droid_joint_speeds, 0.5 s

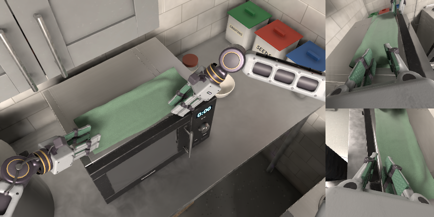R joints -46 116 55 101 140 -60 135, 592 -228 322, 21 67 -71, 94 -35 -5, 23. L joints 121 47 -120 93 -12 38 -70, 657 60 323, 23 -87 -44, -97 -24 -4, 34. Torso joints 375. Camera 158 106 1081, 49 -31 -81, -57 -82 -3

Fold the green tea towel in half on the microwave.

[-0.01, 0.01, 0.00, 0.00, 0.00, 0.01, -0.01, 0.77, -0.01, 0.02, 0.00, 0.00, -0.01, 0.02, -0.01, 0.70, 0.000]
